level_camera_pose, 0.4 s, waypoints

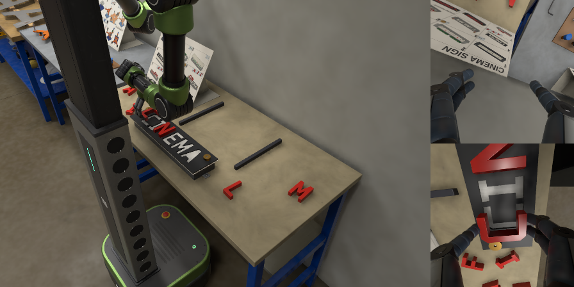R -290 870 1261, 1 100 0, -77 0 -63, 74, tips 0 -45 145, 12 46 147, -12 46 147. L -279 608 1799, 0 100 0, -84 0 54, 96, tips 0 57 146, 12 -56 147, -12 -56 147. Base. Camera 961, 0 64 77, 100 0 0
R428717565501600500423500437074t500500500i500500500m500500500 L430652700500600500416500554096t500500500i500500500m500500500 B500500500

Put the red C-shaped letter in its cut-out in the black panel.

R428719564499600501423500436059t500523497i500480498m500479498 Lm500499500
